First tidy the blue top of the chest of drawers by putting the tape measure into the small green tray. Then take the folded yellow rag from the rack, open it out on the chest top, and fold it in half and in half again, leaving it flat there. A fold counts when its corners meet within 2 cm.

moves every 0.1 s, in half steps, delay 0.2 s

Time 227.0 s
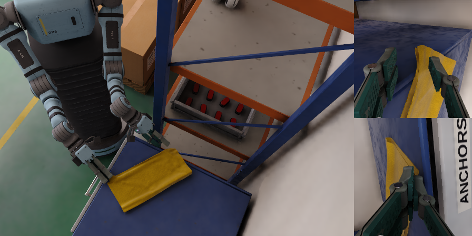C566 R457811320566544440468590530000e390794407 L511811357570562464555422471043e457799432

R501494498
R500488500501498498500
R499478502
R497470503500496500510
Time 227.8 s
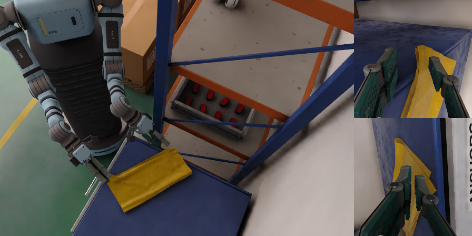C566 R457805320568544442467590529007e390793405 L511811357570562464555422471043e458799432

R470482525500476500500
R478486519500482500500
R487494511500490500500
hold
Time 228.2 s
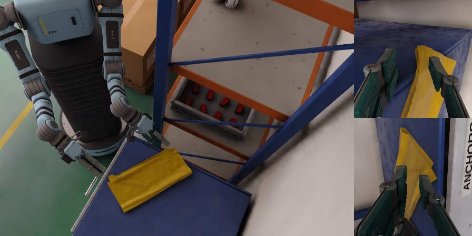C566 R451799324576545453462590523017e384795403 L511811357570562464555422471043e458799432

hold
hold
R506506502501502498497
R512512501501506498492
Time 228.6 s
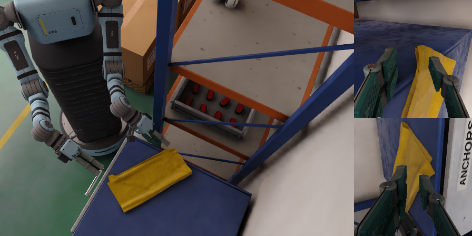C566 R450799325578545455461590522017e383795403 L511811357570562464555422471043e457799432

R520520501501512498500
R525524500500516500494
R525526500500518500500
R520524501502518501500
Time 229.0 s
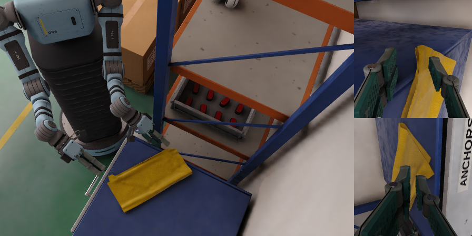C566 R453802325575544451464590525005e386797406 L511811357570562464555422471043e457799432

R515522500502514501500
R509518498502508501500
R507518498
R505516497499502502500
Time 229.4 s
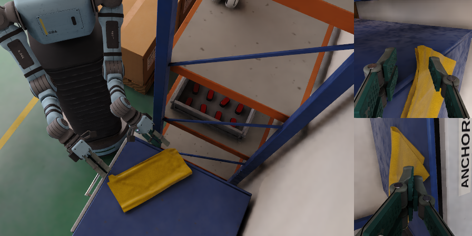C566 R456806325570545444466589529000e390797409 L511811357570562464555422471043e457799432

R502512499
R502506499
hold
hold
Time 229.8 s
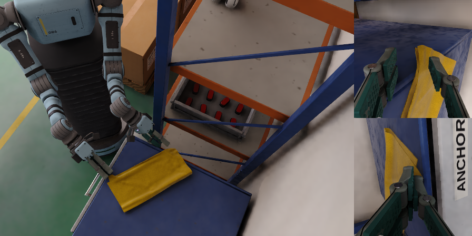C566 R458810324569545443466589530000e391797409 L511811357570562464555422471043e457799432

hold
R499502502
hold
R500502500
R500502500
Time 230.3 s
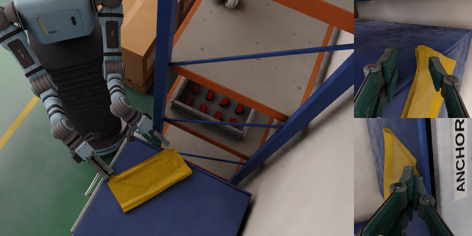C566 R458810324569545443466589530000e391797409 L511811357570562464555422471043e457799432

R500504500
hold
R498502499
R498504499
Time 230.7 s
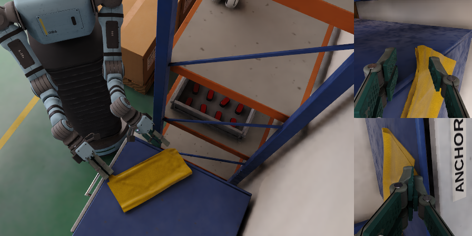C566 R458811324569545443466589530000e391797409 L511811357570562464555422471043e457799432

hold
R497502497
R495502495
R494502492
